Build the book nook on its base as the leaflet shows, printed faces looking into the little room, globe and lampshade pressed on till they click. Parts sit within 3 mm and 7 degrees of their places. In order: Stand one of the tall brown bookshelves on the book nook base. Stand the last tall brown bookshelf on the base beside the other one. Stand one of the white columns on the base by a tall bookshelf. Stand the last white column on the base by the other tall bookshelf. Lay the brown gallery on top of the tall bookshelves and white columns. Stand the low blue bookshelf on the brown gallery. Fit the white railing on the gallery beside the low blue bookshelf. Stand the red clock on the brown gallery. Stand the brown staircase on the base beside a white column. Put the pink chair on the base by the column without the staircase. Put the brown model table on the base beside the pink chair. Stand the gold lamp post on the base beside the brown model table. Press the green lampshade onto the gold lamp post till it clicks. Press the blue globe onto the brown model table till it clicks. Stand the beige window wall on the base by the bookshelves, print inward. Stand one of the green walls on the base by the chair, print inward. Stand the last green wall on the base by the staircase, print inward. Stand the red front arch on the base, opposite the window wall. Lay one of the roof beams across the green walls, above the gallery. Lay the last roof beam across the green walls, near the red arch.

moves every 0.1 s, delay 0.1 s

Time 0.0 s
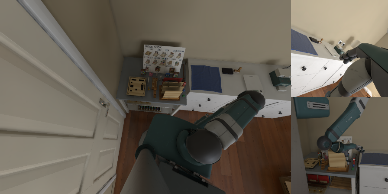C568 R608721294537588528575453546096t515488623i521606624m504606625e621624298 E523569

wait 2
R501501502498499500500
R503502505495497499500
R506503508492494498500
R508504510488492498500
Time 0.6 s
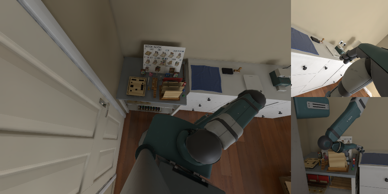C568 R609721295537589526574455550096t515488623i521606624m504606625e621623298 E523569

R509504513485490497500
R510504516483487497500
R511502519481484496500
R512499522478481495500
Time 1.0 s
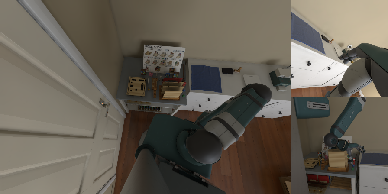C568 R613723300538592513563464569096t515488623i521606624m504606625e619613302 E523569

R511496524477479495500
R510492525476476494500
R509487526474473494500
R506481528474471494500
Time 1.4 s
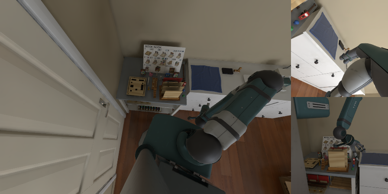C568 R618722309545589494534489593096t515488623i521606624m504606625e613595307 E523569

R503476529474468493500
R500471529474466493500
R497465528475464494500
R493460526476463494500
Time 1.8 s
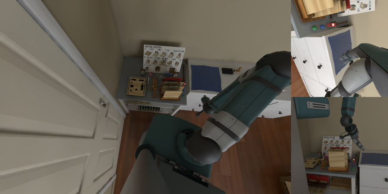C568 R621711321560579486487527596096t515488623i521606624m504606625e601572308 E523569

R489456525477461495500
R486454522478461495500
R483452519480461496500
R480450515482461497500
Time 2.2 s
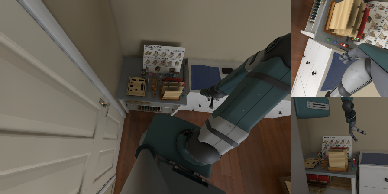C568 R617692332572569500444558559096t515488623i521606624m504606625e586551301 E523569

R478450511483462498500
R477452507484464499500
R477454504486466500500
R477457501488468500500
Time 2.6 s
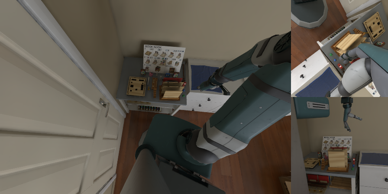C568 R607670338568569524428569504096t515488623i521606624m504606625e571537288 E523569

R477461498489471501500
R479465495491475502500
R482470495492478502500
R485475495494482502500
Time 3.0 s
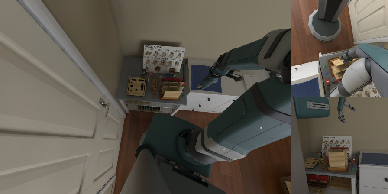C568 R596653338553575540436566461096t515488623i521606624m504606625e562530275 E523569

R488481495495486501500
R491487496496489501500
R495492497498494501500
R498497499499498500500
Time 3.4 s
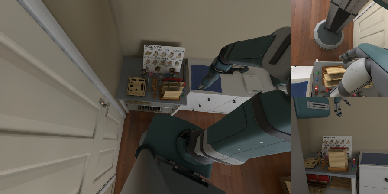C568 R590644336541579545446561442096t515488623i521606624m504606625e558528268 E523569

hold
hold
R500500500
R500500500500500500500
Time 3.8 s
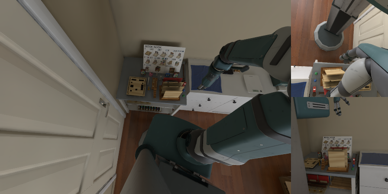C568 R589643335540580545447560441096t515488623i521606624m504606625e558527267 E523569

R500501500
R500505500e500505500
R500510500e500511500
R500514500e500515499
R500517500e500518500
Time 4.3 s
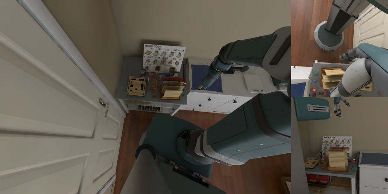C568 R589643335540580545447560441096t515488623i521606624m504606625e558527267 E523569

R500521500e501520501
R500525500e501521504
R500523500e501520502
R500521500e500520501
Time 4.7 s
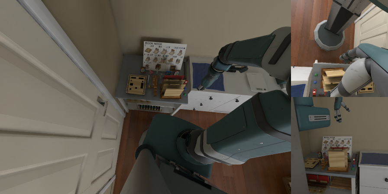C568 R589645335540580545447560441096t515488623i521606624m504606625e558527268 E523569

R500520499e500520500
R500519499e500520499
R501519500e500520500
R501519501e500520500
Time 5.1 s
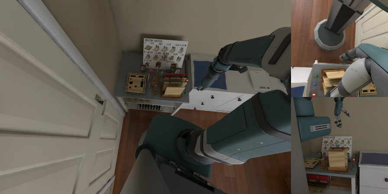C568 R589645335540580545447560441096t515488623i521606624m504606625e558527268 E523569

R500520500e500520500
R500520500e500520500
R500519500e500520499
R500520500e500521500
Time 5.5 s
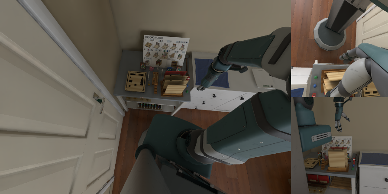C568 R590645336540580545447560441096t515488623i521606624m504606625e558527269 E523569

R500521500e500521501
R500521500e500520500
R500519500e500520499
R500519499e500520499
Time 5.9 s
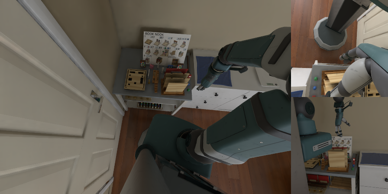C568 R590645335540580545447560441096t515488623i521606624m504606625e558527269 E523569

R500520500e500520500
R500520500e500520501
R500520500e500520500
R500519500e500520499
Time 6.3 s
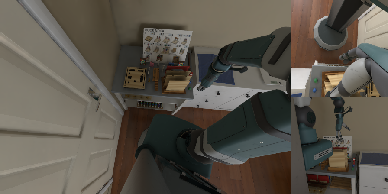C568 R589645335540580545447560441096t515488623i521606624m504606625e558527268 E523569

R500519500e500520499
R500520500e500520500
R500520500e500520500
R500520500e500520500
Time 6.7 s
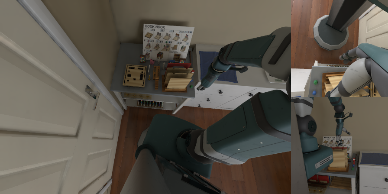C568 R589645335540580545447560441096t515488623i521606624m504606625e558527268 E523569

R500518500e500520499
R500514500e499519496
R500510500e499515496
R500506500e500508499
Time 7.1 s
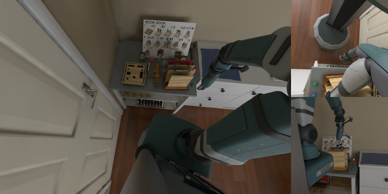C568 R589643335540580545447560441096t515488623i521606624m504606625e558526268 E523569

hold
hold
hold
hold
B500500503
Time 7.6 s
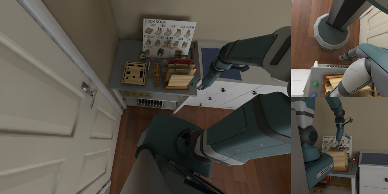C568 R589643336540580545447560441096t515488623i521606624m504606625e558527267 E523569

B500500511
B500500523
B500500535
R499500500 B500500545
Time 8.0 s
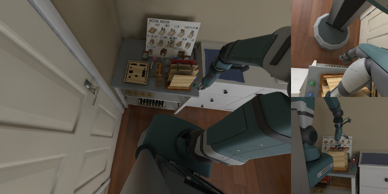C568 R589643336540580545447560441096t515488623i521606624m504606625e558527267 E523569

B500500555
B500500563
B500500569
B500500573
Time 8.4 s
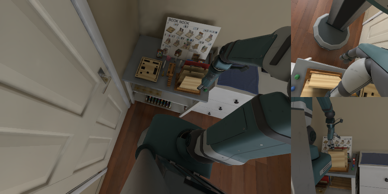C568 R589643336540580545447560441096t515488623i521606624m504606625e558527267 E523569

R499500500 B500500576
B500500577
B500500575
B500500572
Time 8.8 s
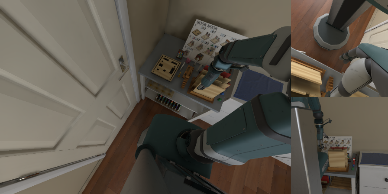C568 R589643336540580545447560441096t515488623i521606624m504606625e558527267 E523569

B500500568
R501500500 B500500561
B500500552
B500500542
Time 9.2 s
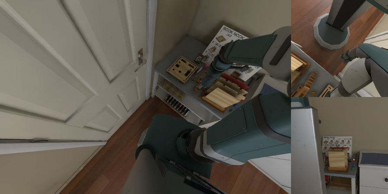C568 R589643336540580545447560441096t515488623i521606624m504606625e558527267 E523569

B500500532
B500500521
R501500499
B508500501
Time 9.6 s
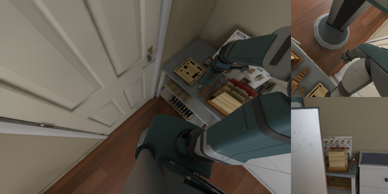C568 R589643336540580545447560441096t515488623i521606624m504606625e558527267 E523569

B522500499
B537500499
R502502504 B547500499
B553500499
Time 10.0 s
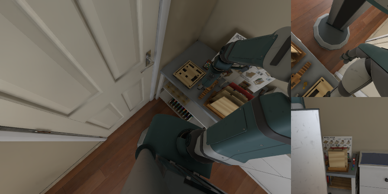C568 R589643335540580545447560441096t515488623i521606624m504606625e556527265 E523569

B552500499
B545500499
B533500499
B518500500
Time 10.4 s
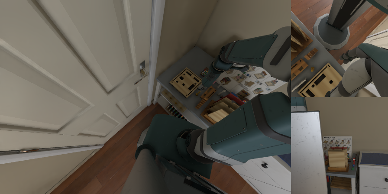C568 R589643335540580545447560440096t515488623i521606624m504606625e556527265 E523569

B505500496
B499500484
B499500467
B500500453
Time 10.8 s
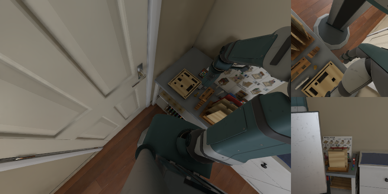C568 R590643336540580545447560441096t515488623i521606624m504606625e558527268 E523569

R502500501 B500500442
R501500499 B500500434
B500500431
B500500432
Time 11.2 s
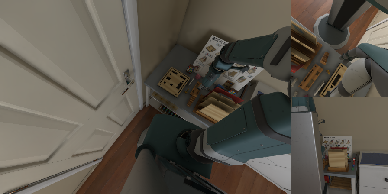C568 R590643335540580545447560441096t515488623i521606624m504606625e557527268 E523569

B500500436
B500500445
B500500458
B500500472
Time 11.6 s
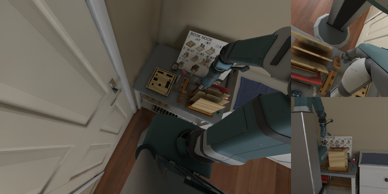C568 R590643335540580545447560441096t515488623i521606624m504606625e557527267 E523569

B500500487
R499500500
hold
hold
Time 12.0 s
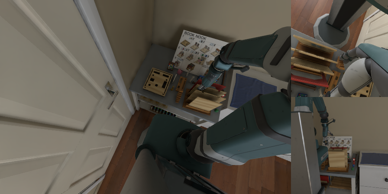C568 R590643335540580545447560441096t515488623i521606624m504606625e558527267 E523569

hold
E499500
E483495
E455487
E426479
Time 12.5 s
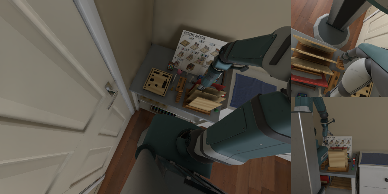C568 R588643337540580546448560440096t515488623i521606624m504606625e557527268 E522569

E409475
E414476
E440484
hold
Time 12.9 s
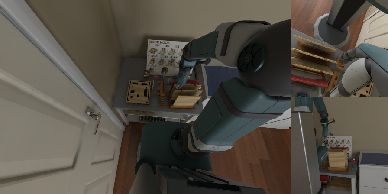C562 R551644359522580556471560426096t515488623i521606624m504606625e544528284 E503563

hold
hold
hold
hold
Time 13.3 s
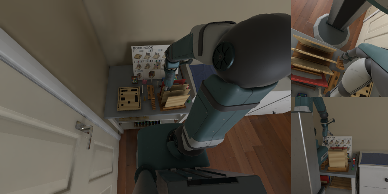C560 R537644363516580558479560423096t515488623i521606624m504606625e539529288 E497561

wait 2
Rt511507502i500505498m500502500
Rt543532499i502515493m500510498
Rt559563483i504530481m500524494
Rt546586463i505529479m500538483
Rt503588452i504524478m500535480
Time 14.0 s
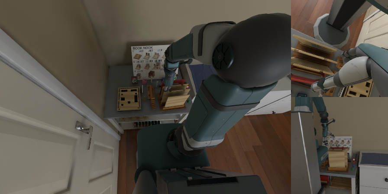C560 R537644363516580558479560423089t555515623i523620617m504617624e539529288 E497561

Rt484558466i502514485m500518488
Rt482526485i501505494m500509492
Rt489508497i500497502m500501498
Rt497502500i498476513m501486509
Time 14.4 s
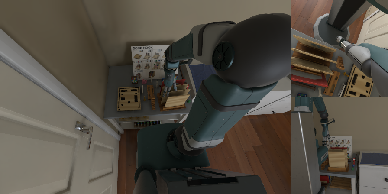C560 R537644363516580558479560423032t563599577i526642600m504650606e539529288 E497561

Rt501498502i497455510m501459515
Rt504495503i498450501m501448509
Ri499464491m500451496
Rt503497502
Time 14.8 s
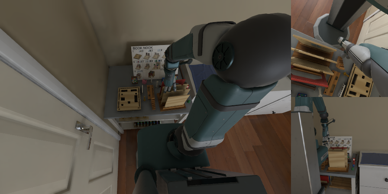C560 R537644363516580558479560423000t561599578i523597613m505613619e539529288 E497561

hold
Rt501499500m500496498
Ri499490495m500488494
Ri500493495m500493495
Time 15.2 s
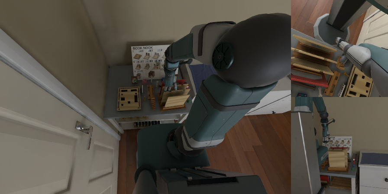C560 R537644363516580558479560423000t564596580i523581605m505585611e539529288 E497561

Rt499501500i500494496m500493496
Rt497502500i500495497m500494497
Rt495502499i500494497m500493496
Rt501499500i500498499m500497500
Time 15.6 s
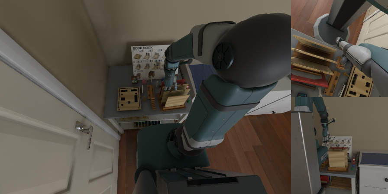C560 R537644363516580558479560423000t563596580i523572600m505575606e539529288 E497561

Ri500500501m500500501
hold
hold
Rt504496501
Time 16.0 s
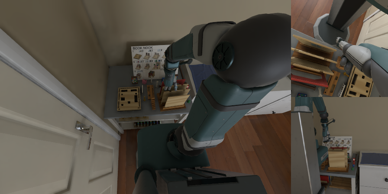C560 R537644363516580558479560423000t564596579i523570600m505572605e539529288 E497561

Rt503493504
Rt501494503
Rt512487505
Rt521479505
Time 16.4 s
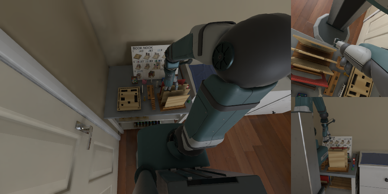C560 R537644363516580558479560423000t566590583i523570600m505572605e539529288 E497561

Rt521478504
Rt518475503
Rt513477502
Rt512477501
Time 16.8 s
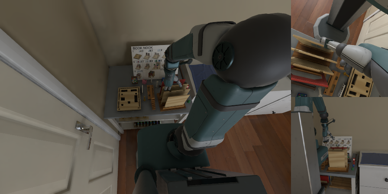C560 R537644363516580558479560423000t590564588i523570600m505572605e539529288 E497561

Rt509477500
Rt505479502
Rt501482504
R499500501t500483503
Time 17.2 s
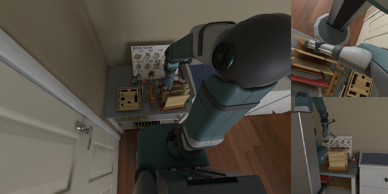C560 R537644363516580558479560423019t601537590i523570600m505572605e539529288 E497561

R490502508500497500500t498481504
R480505517500495500500t496481504
R469515526500493500500t496480503
R462524531500491500500t494479502
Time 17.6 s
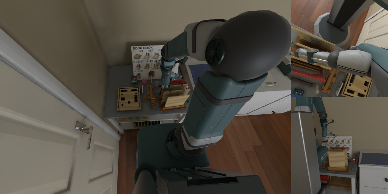C560 R531646368513580559483560422041t598515595i523570600m505572605e538530292 E497561

R460529533500491500500t494481501
R460531533500491500500t493486503
R459531533501492500500t494492503
R459531533501493500500t494496504
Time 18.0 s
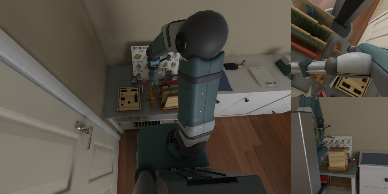C560 R513659383505580559494559420062t590494598i523570600m505572605e529538311 E497561

R460531533501493500500t490497507
R460532534501494500500t487497509
R460531533501494500500t487497508
R460531533501494501500t487498507
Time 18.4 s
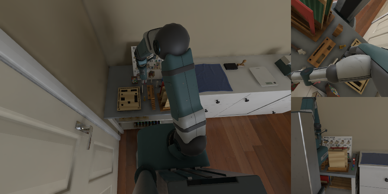C560 R495673397500580559501559420066t578490606i523570600m505572605e518553327 E497561

R461532531501495501500t488498506
R464532529501496501500t486498506
R473529523t486498506
R482524515501498501500t486499505
